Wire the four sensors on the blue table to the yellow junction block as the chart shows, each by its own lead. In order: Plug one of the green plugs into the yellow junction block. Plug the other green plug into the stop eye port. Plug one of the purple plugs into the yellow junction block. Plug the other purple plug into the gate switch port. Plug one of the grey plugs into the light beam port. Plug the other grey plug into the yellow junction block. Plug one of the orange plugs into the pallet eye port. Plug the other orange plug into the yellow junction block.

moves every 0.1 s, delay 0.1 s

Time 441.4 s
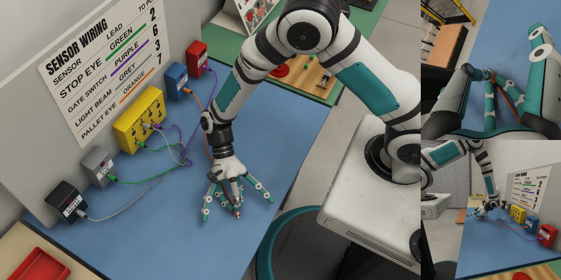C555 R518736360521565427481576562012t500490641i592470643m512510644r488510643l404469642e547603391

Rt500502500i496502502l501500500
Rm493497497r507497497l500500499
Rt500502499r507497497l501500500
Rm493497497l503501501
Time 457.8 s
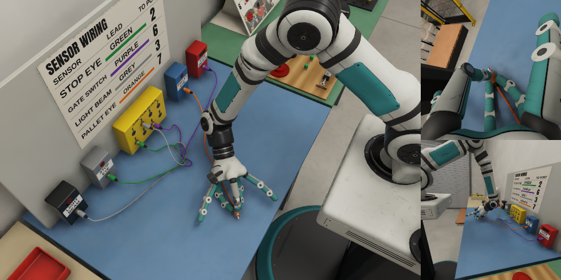C555 R519736359521565427481576562013t500490640i605466636m513511643r488510643l395466635e547603391

Rm494498498l506502504
Rt500501501l507502504
Rl507502504
Rm493498498r506498498l506502504
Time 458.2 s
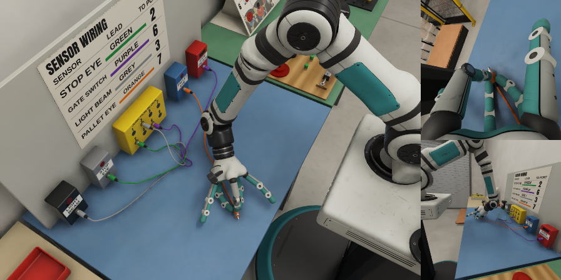C555 R519736359521565427481576562012t500491641i600468640m513511643r488510643l402468640e547603391

Rt500501500r507497498l505502503
Rt500499501i499500501m494499499r506499499l506502503
Rt500501500i499500500m493498498r507497498
Rt500502499m492497497r508497497
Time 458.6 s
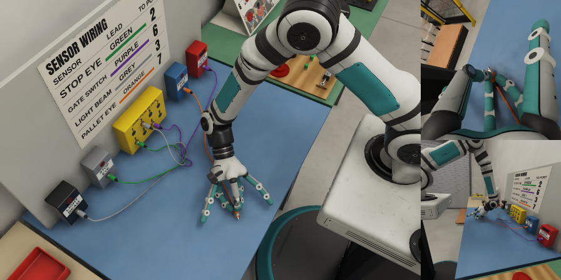C555 R519736359521565427481576562011t500491641i599468641m513510644r488509644l410471644e547603391

Rt500503499m492496497
Ri497501502r508497496
Ri495502503m492497497
Rt500501500m492497497r508497497
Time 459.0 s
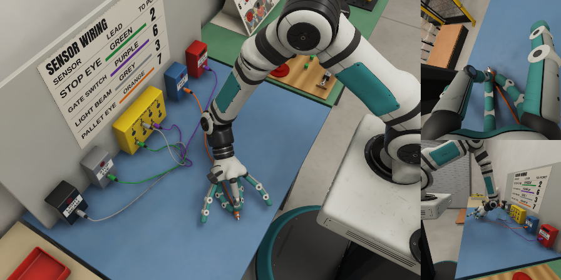C555 R519736359521565427481576562008t500494640i596469642m512509644r488508644l411471645e547603391

Ri497501501r508497497
Ri498501501
Ri498501501r508498497
Rt500490506i520493486m499504503r500505503l480493488
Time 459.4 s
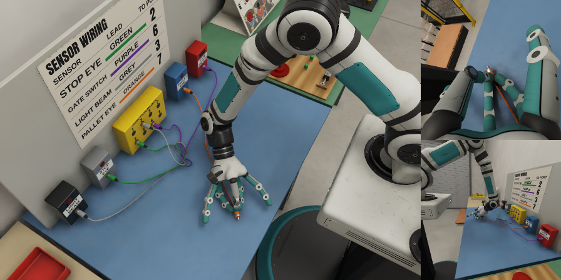C555 R519736359521565427481576562007t500494641i593470644m512508644r488507644l411471645e547603391

Rm498505503r500506503l476492484
Rt500491505i516494488m498505503r501507503l483494489
Ri507498494m496504501r503505502l493498494
Rm495504500r504505501l496499496
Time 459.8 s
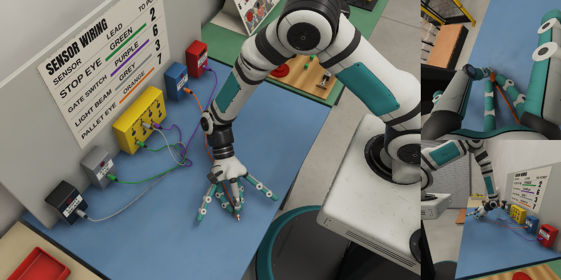C555 R519736359521565427481576562018t500484646i611464631m513512647r487512647l391464633e547603391

Rm494504500r505505501
Rr506505500
Rm493504499r507505500
hold
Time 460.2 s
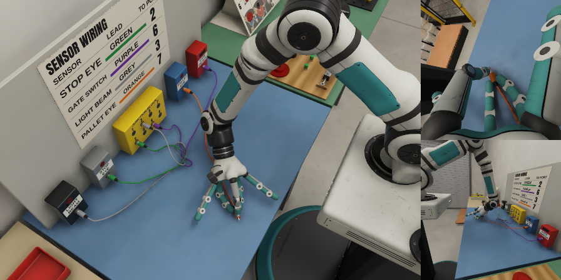C555 R519736359521565427481576562019t500484647i613463629m512513648r487513648l390464632e547603391

Rm492503499r508505499
Rm492503499
Rr509504499
Rm491503498
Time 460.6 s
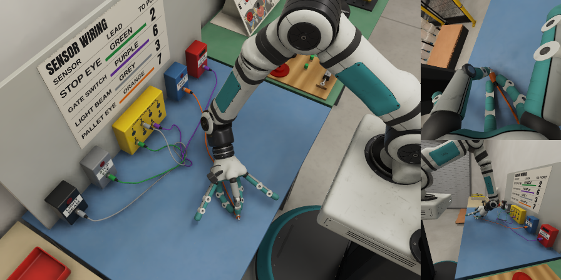C555 R519736359521565427481576562019t500484647i613463629m512513647r488513647l390464632e547603391

Rr510504499
R501500501m490503498
R501498501r511504498
R501496501m489503498
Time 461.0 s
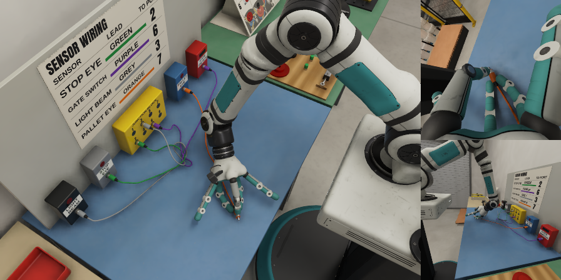C555 R519736359521565427481576562019t500484647i613463629m512513647r488513647l390464632e547603391

R501494501r512503498
R500491502m488500497
R500489503r512499496
R500488504m487497495r513498495
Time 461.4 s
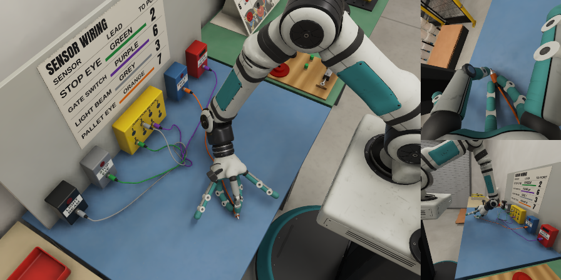C555 R518732360521565427481576562023t500484647i613463629m512517649r488518649l390464632e549601391

R500487504m487496495r513497495
R500489503m486495494r513496494
R501492503m486494494r514495494
hold
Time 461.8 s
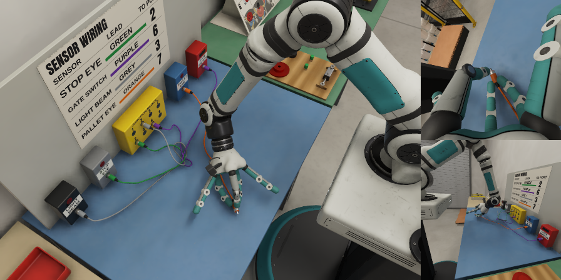C555 R518728361521565427481576562022t500484647i613463629m512517648r488517648l390464632e551598391

R501498501m485494493r514495494
Rm485494493r515495493
Rr515495493
Rm484494493r515495493
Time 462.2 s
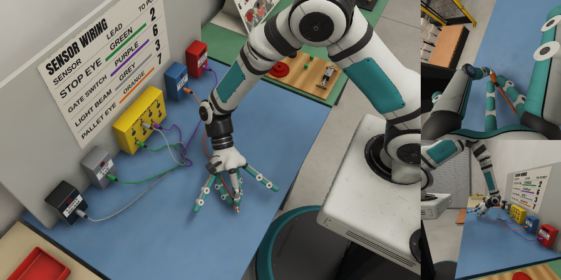C555 R518728362521565427481576562020t500484647i613463629m512514648r489515647l390464632e551598391

Rm484495492r516495493
Rm484495492r516495493
R500497502501501500500m484495492r517495493
R499496503502503499500
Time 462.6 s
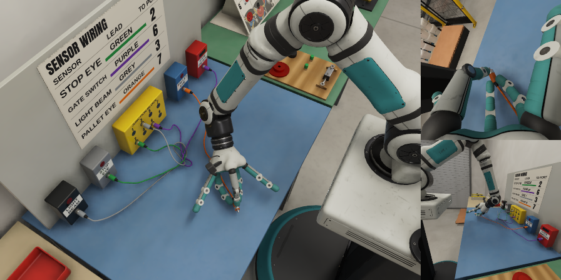C555 R518728362521565427482576563018t500484647i613463629m511512647r488513647l390464632e551598391

R498493505504505498500m483496492r517496492
R496491507506507498500r518496492
R494489509507510498500
R493488511508512498500m482497492
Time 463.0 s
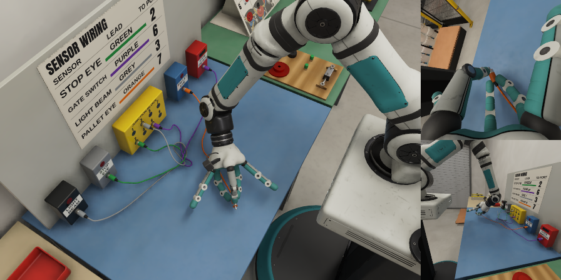C555 R516725364517570430489572569017t500484647i613463629m511512646r489512647l390464632e555594390

R493487512509513498500r518497492
R493487512509514498500m481498492r519497492
R492488512509514498500
R492489512509514498500
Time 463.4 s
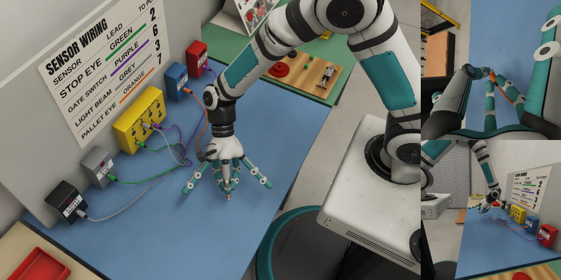C555 R512720369506578437506562578017t500484647i613463629m511512646r489512647l390464632e563587388

R492490512508514499500m480498492r520497492
R493491512508514499500
R494492512508514499500
R495493512508514500500m479498492
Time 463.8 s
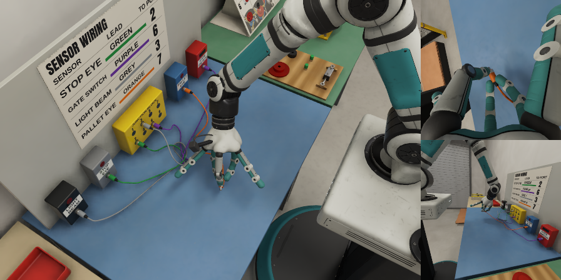C555 R508717375496585447524552582017t500484647i613463629m511512646r489513647l390464632e569582385

R496493512508514500500r521498491
R496493512508515500500m479499492
R496493512507515501500m478498492r522498491
R497494512507515502500
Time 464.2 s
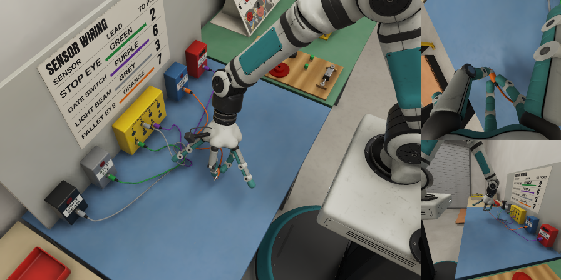C555 R504714381484591461544542579018t500484647i613463629m511513647r489513647l390464632e575579383

R498494513507515502500m478498491
R498494512507514502500
R498495513507514503500m477498490r522497490
R498496513506515503500r523497490
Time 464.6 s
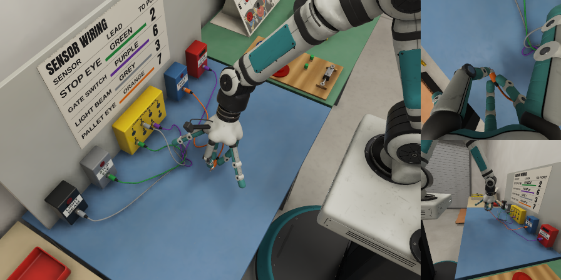C555 R503713386475593473558537573018t500484647i613463629m511513647r489513647l390464632e581576380

R497495513506515504500m477498490l496499496
R497496513506515504500m476498490
R497496514505515504500
R496496515504515504500m476498489r524497489
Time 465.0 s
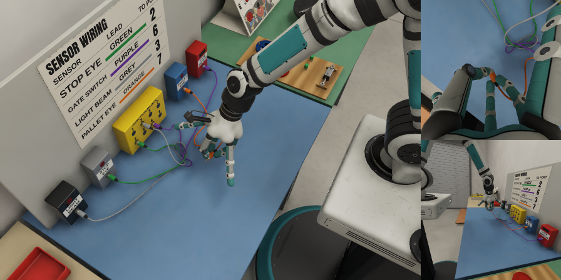C555 R500711392465593489572535560018t500484647i613463629m511513647r489513647l390464631e584575378

R495497515504515505500
R494498515504516505500
R494499515503516505500m475497489
R494499515502515505500r525496489
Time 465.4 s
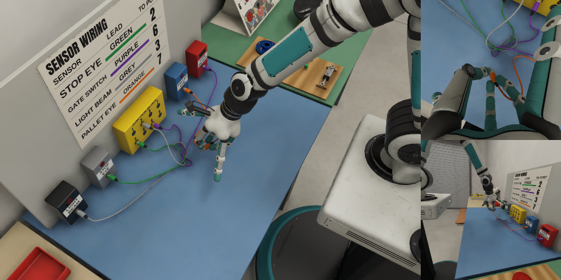C555 R497710398458591501581537546018t500484647i613463629m511513647r489513647l389464631e585574378

R495499515502515506500
R495499515502515506500m474497488r525496488
R494500515502515506500
R493501516502515507500r526496488
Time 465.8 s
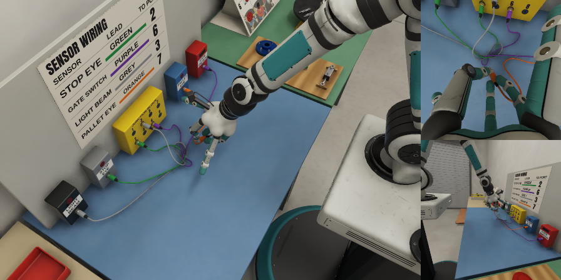C555 R494710405452587513586543528018t500484647i613463629m511514647r489513647l389464631e583575378

R493501517501515507500
R493501517500515508500r526496487
R492501517500514509500m473496487
R490501518501514509500r527496487
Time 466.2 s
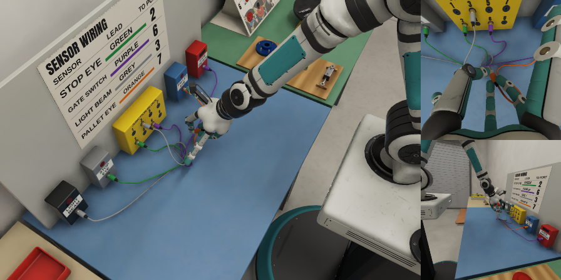C555 R490711412447581525585552509018t500484647i613463629m511514647r489513647l389464631e579577379

R488501520501514509500
R486500521500513509500
R483501521500512509500
R481503521500511509500r528496486
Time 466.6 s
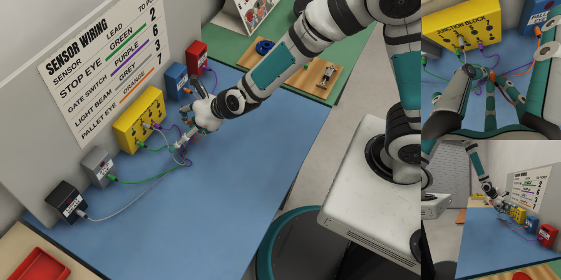C555 R483711422443573537576564491018t500484647i613463629m511514647r489513647l389464631e572580382

R478505519500510509500m472496486
R478506518500509509500
R481504515500507507500
R485502512500505505500m471495486
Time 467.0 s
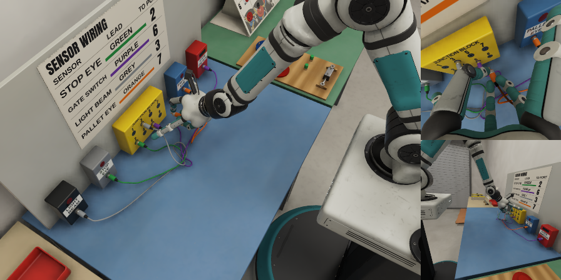C555 R473714430440567544567572481018t500484647i613463629m511514647r489513647l389464631e563586385

R490501508500503504500
R495501505r529495485
Rm471495485
R501499501500500501500
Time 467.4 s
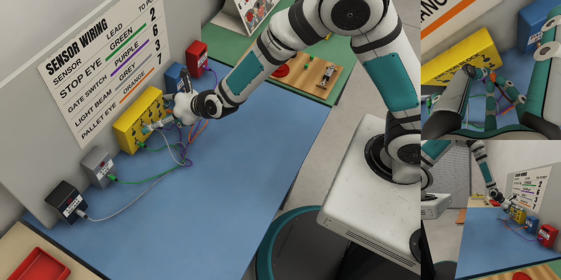C555 R470715432439565546564574479018t500484647i613463629m511513647r489513647l389464631e561588386

hold
Rm470495485r530495485
Rr530495484
R499499502500502500500m470495484
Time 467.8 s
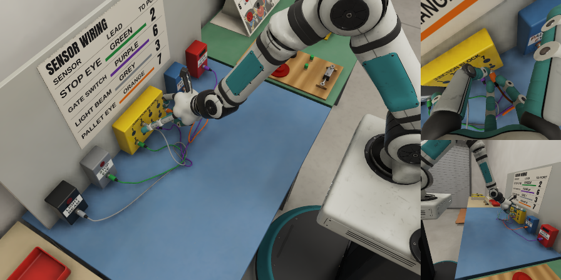C555 R470714432439564546563575479018t500484647i613463629m511513647r489513647l389464631e561588386

R498499503
R496499503500502500500
R496498503500502500500m469495484r531495484
R495498503
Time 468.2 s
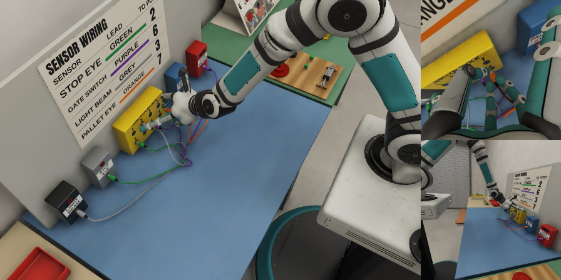C555 R468714434440565548563575477018t500484647i613463629m511513647r489513647l389464631e559589386

R496499504r531495483
R497499504m469494483
R497499503r532495483
R498499502m468494483
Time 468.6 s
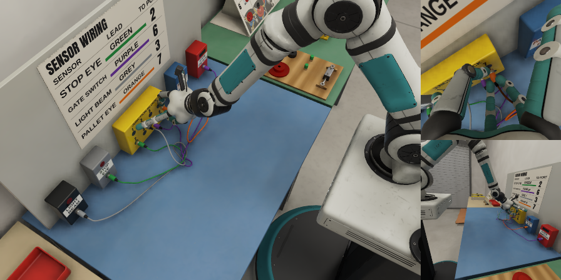C555 R466714435440565548563575477018t500484647i613463629m511513647r489513647l389464631e558590386

R498498502
R498497502
R498498502r532494482
Rm468494482
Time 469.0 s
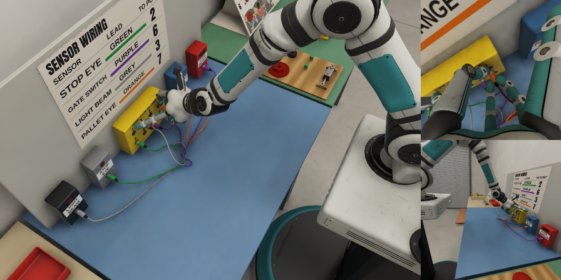C555 R465714435441565548563574477018t500484647i613463629m511514647r489513647l389464631e558590387

R499498502m467494482r533494482
hold
hold
R498498502501500502500m467494481r533494481
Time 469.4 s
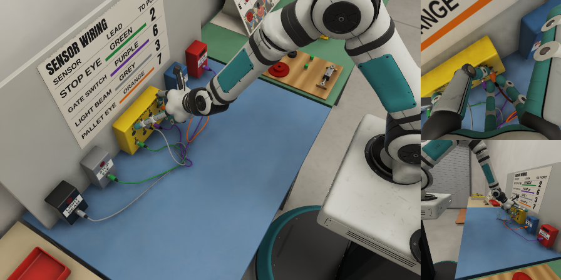C555 R465714435441565548563574477018t500484647i613463629m511514647r489513647l389464631e558590387

R497498502502500503500m467493481
R497497503502499504500r534494481
R496497503502499504500m466493481r534493481
R496497503502499504500m466492480
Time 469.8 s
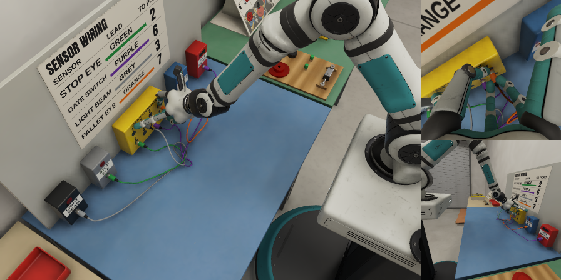C555 R465714435438562548560577479019t500484647i613463629m511514647r489514647l389464631e557591387

R496497504r534492480
R496497504501500503500
R496498503501500502500m466491479
Rr535491479
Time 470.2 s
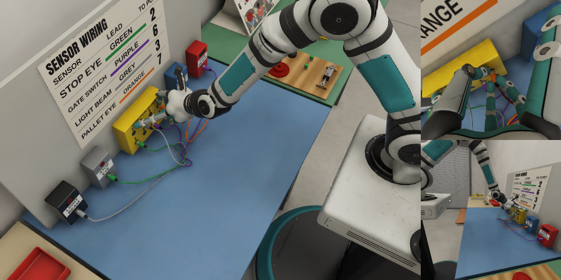C555 R464714436437560549559578479019t500484647i613463629m511515647r489515647l389464631e557591387

Rm465490479
Rr535491479
R497497503501500502500m465490478r535490478
R497497503502500503500m465489478
R497497504503499504500
